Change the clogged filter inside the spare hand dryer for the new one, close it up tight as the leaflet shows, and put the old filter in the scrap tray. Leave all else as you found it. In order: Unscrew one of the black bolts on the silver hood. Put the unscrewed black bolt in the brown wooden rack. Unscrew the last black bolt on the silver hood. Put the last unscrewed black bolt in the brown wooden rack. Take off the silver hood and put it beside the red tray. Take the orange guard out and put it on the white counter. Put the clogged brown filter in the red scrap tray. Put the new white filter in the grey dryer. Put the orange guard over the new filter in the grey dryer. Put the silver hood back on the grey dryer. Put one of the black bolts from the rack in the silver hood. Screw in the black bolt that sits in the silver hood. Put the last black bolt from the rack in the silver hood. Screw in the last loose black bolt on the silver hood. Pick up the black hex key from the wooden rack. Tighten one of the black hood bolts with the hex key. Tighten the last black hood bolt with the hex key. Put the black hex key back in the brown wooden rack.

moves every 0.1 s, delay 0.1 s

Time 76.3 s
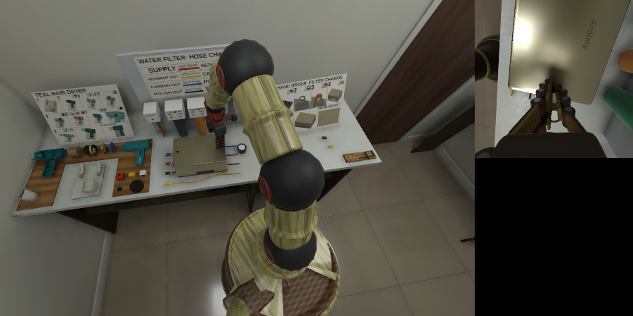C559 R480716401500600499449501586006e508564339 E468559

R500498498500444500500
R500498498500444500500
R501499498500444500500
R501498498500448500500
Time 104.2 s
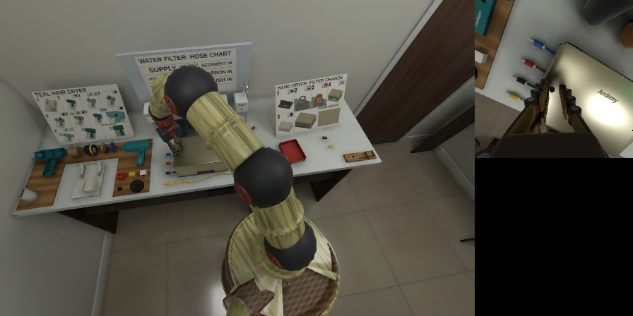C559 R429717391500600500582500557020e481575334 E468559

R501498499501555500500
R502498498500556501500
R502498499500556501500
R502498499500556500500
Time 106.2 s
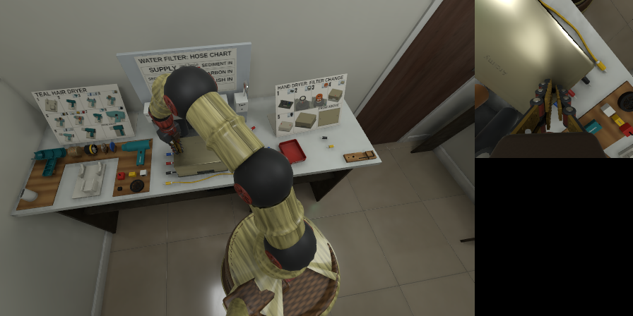C559 R428717391500600500453500412007e481575334 E468559

R503498500501444500500
R503499500500444500500
R503499500500443499500
R503498500500443499500
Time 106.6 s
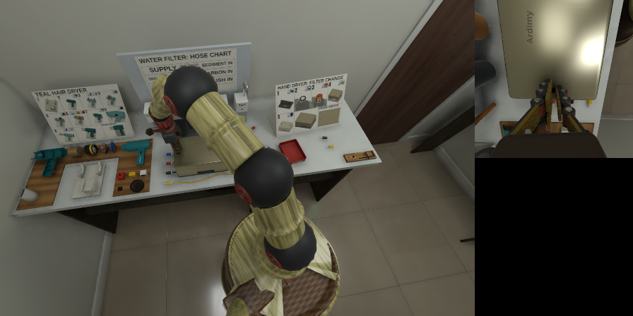C559 R428717391500600501523501403006e482574334 E468559

R503498500500444500500
R503498501500444500500
R503498501500443500500
R503498501500443500500
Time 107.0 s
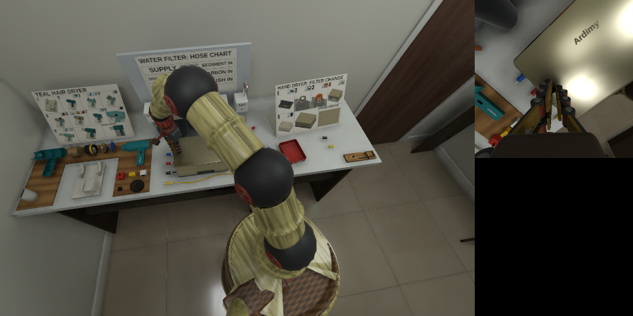C559 R428717391499600500592501461006e482574334 E468559

R503498501500444500500
R503498501500444499500
R503498501501443499500
R502498501501443500500
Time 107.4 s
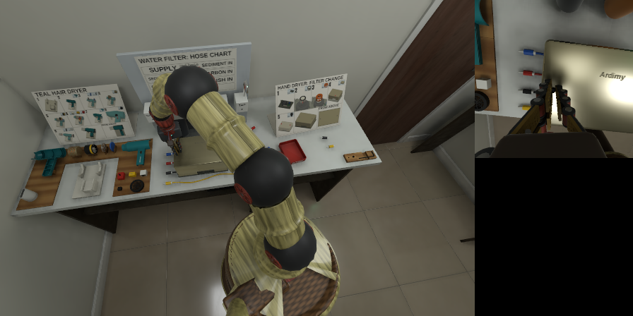C559 R429717391499600500591501542006e482575334 E468559

R502498501500443500500
R502498501500443500500
R502498500501444500500
R502498500501444500500
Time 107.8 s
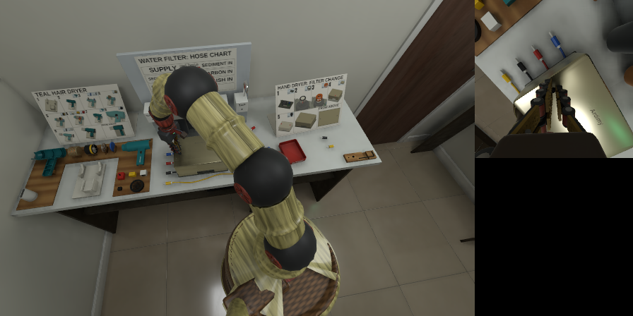C559 R428717392499600499529501596005e482575335 E468559

R502498500500443500500
R502498500500443500500
R502498500501444500500
R502498499501444500500
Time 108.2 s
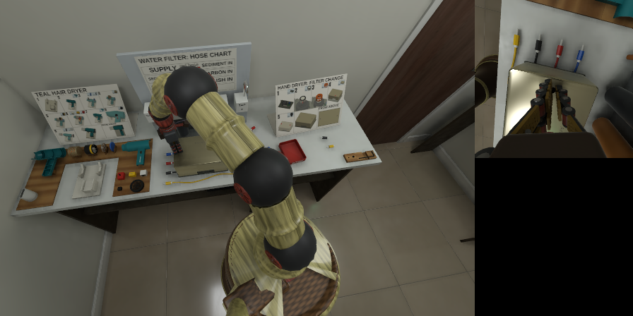C559 R428717392500600499448501586005e482575334 E468559

R502498499501443500500
R502498499500443500500
R502498499500443500500
R503498499500443500500
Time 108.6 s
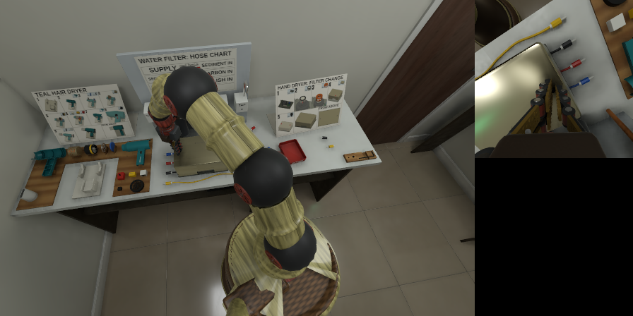C559 R428717391500600499402500519005e481575334 E468559

R503498499500447500514
R502498500500467500500
R502498500500488500500
Re494501504
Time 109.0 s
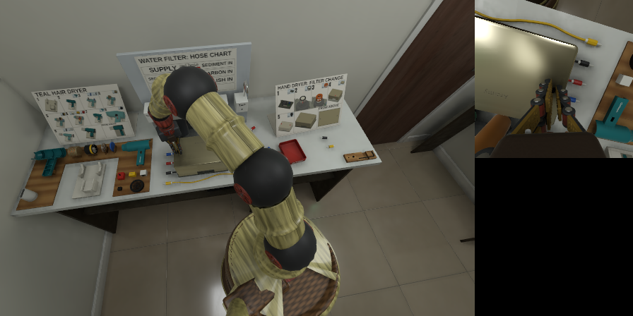C559 R428717391500600500411500454005e481575334 E468559

hold
hold
R501498499500503500500
R502498499500523500500
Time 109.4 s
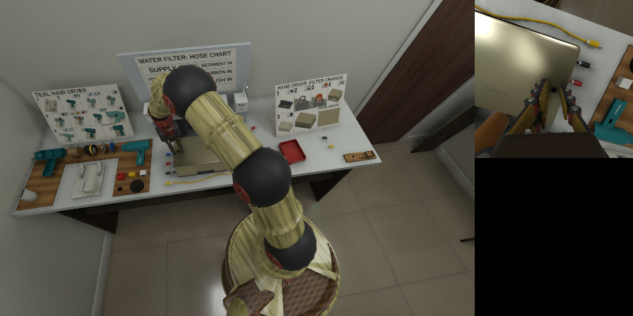C559 R427717391501600500413500450020e481574334 E468559

R502498500500544500500
R502498501501554500500
R502498501501556500500
R502498500500556500500
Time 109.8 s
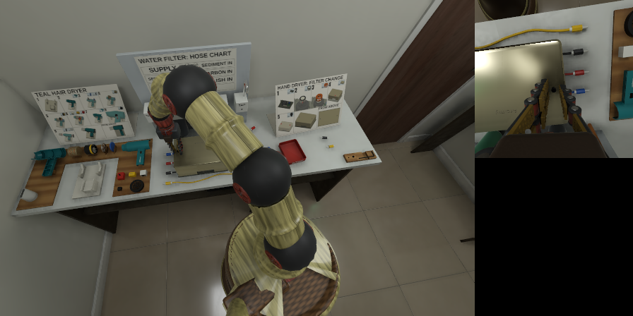C559 R428717392501600500400501502020e481574334 E468559

R502498500500556501500
R502499500500556500500
R502498499500556500500
R502498499500555500500
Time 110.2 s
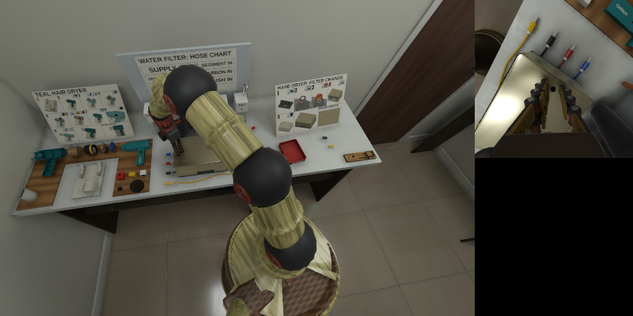C559 R428717392500600500435500576020e481574334 E468559

R502498500500555500500
R502499500500556500500
R502499500500556500500
R502498499500556500500
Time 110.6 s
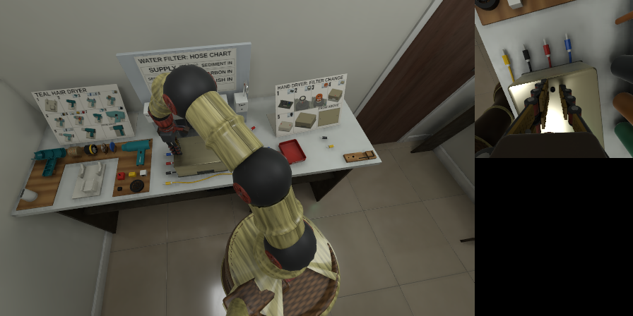C559 R428717392500600500512500599020e481574334 E468559

R502498499500556500500
R502498499500556500500
R502499499500556501500
R502498499500556501500
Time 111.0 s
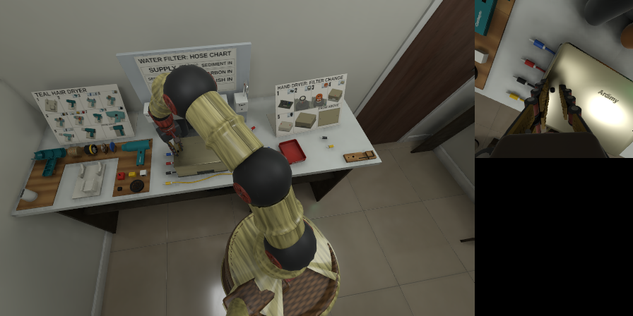C559 R428717391500600500575500566020e481574334 E468559

R502498499500556500500
R502498499500555500500
R501498498500555500500
R501498498500556500500
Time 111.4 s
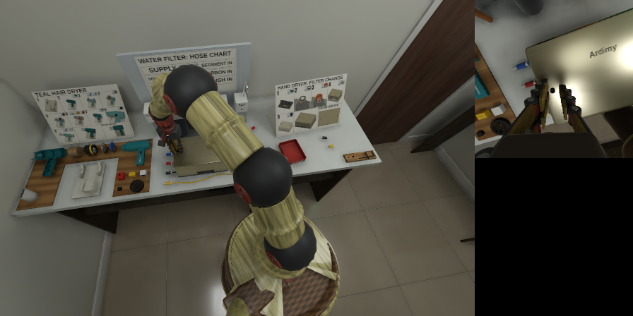C559 R428717391500600500598500478020e481574334 E468559

R501498499500556500500
R501498499500556500500
R501499499500556500500
R500499499500556500500
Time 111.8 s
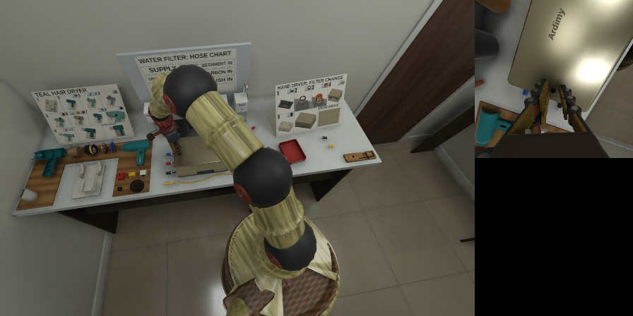C559 R428717391500600500558500418020e481574334 E468559

R500498499500556500480
R501499500500556500500
R501499500501552500500
R501499499501532500500
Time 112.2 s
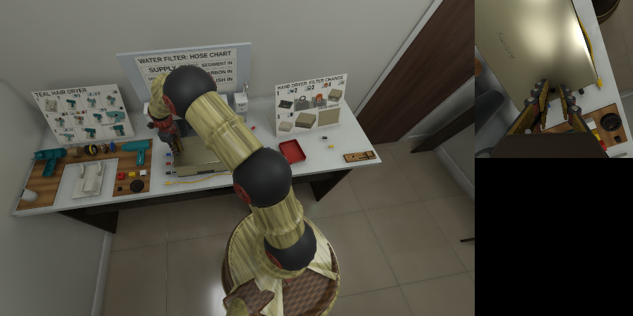C559 R428717391501600500468500405020e481574334 E468559

R502499499500511500500
hold
R502498499500500500500
hold
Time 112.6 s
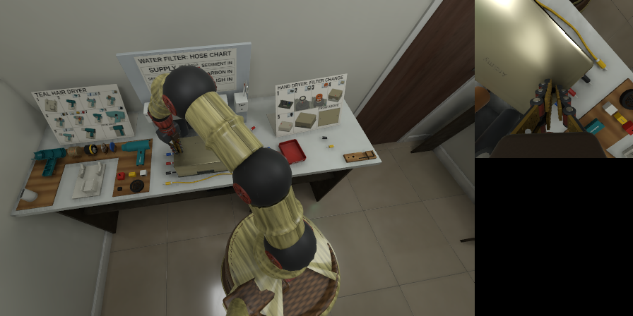C559 R428717391501600500442500418007e481574334 E468559

hold
R502498499500477500500
R503498500500453500500
R503498500500444500500
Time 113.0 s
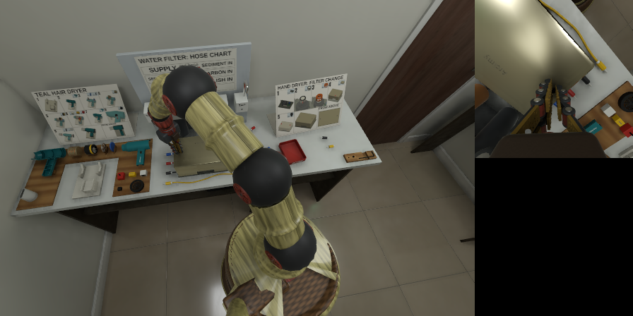C559 R428717391501600500453501412005e481574334 E468559

R503498500500445500500
R503498500500445500500
R503497500500444500500
R503497500500444500500
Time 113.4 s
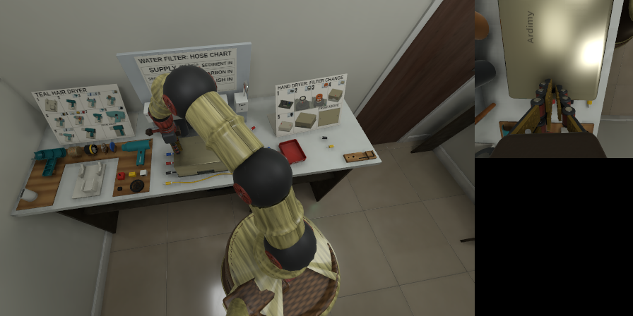C559 R428717391500600501524501403005e481574334 E468559

R503497501500444500500
R503497501500444500500
R503497501500444500500
R503497501500444500500
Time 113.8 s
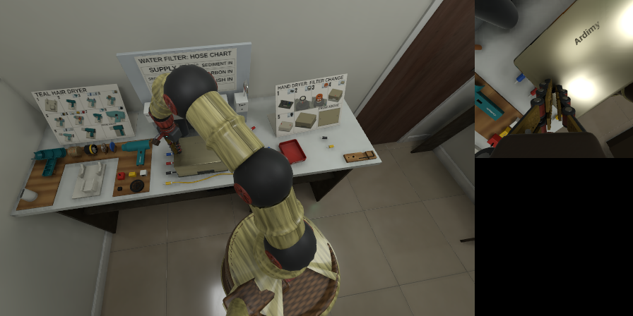C559 R429717391500600501593501462005e482574334 E468559

R503497501500445500500
R503497501500445499500
R503497501500444499500
R503497500500444500500
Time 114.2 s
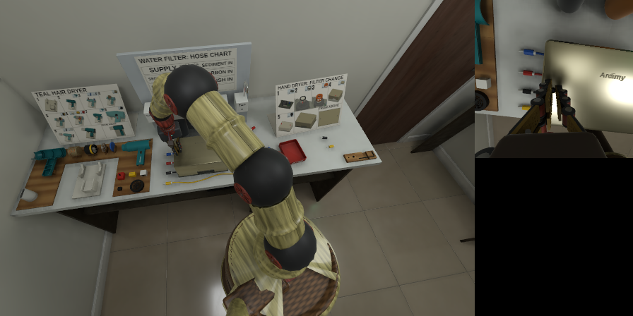C559 R429717391499600500590501543005e482574334 E468559

R503497500500444500500
R502497500501444500500
R502497500501444500500
R502497500500444499500
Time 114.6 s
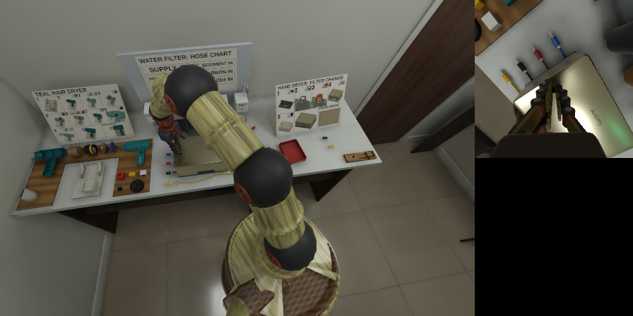C559 R429717391499600500528501596005e482574334 E468559

R502497500500444499500
R502497500501444500500
R502497500501444500500
R502497500500444500500
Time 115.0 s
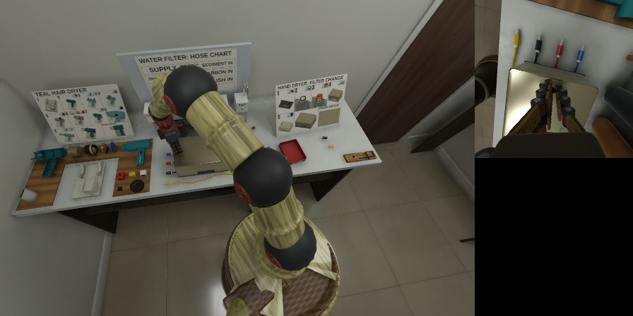C559 R428717391500600499448500585005e482574334 E468559

R502497499500444500500
R502497499501445500500
R503497499501445500500
R503497499500444500500
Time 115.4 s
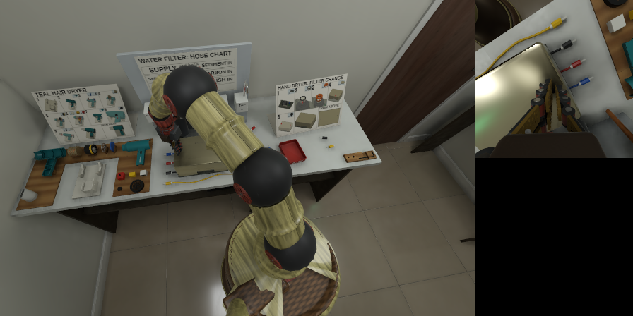C559 R428717391500600499404500529005e482574334 E468559

R503497500500448500514
R503497500501467500500
R503497500501488500500
hold
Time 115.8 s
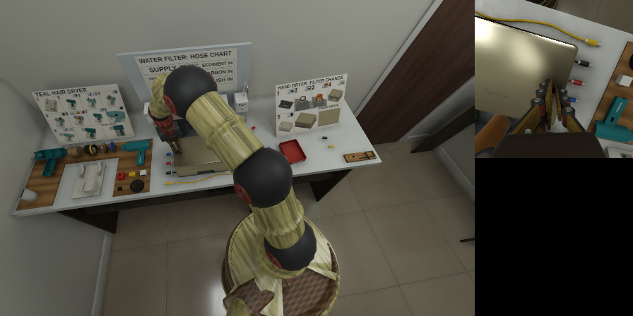C559 R428717391500600500413500451005e482574334 E468559

hold
hold
R501498500500504500500
R500499500500523500500
